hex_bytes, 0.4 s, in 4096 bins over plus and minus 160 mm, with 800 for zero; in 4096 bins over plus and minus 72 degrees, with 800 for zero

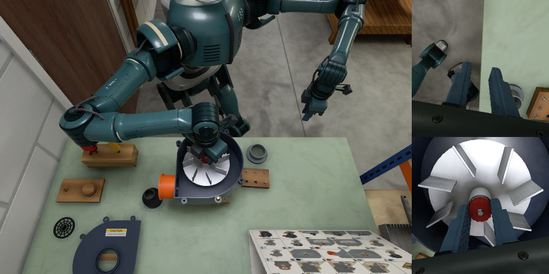R -3 650 300, 0 100 0, 75 0 -66, 26. L 366 713 503, 0 100 0, -19 0 -98, 24. Base. Camera 1635, -1 87 50, 100 1 0

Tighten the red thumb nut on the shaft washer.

800800800800800804A05800800800800800800C8B800800800
